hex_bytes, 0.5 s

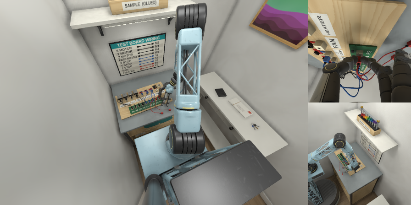R 64 839 602, -54 81 -21, 41 3 -91, 5, tips 0 -17 175, 30 107 171, 0 12 176, -30 94 177. Base. Camera 900, 0 84 54, 100 0 0

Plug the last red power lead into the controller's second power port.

80A8057F8800800800F268007A481E800800800800880824800800800800800800
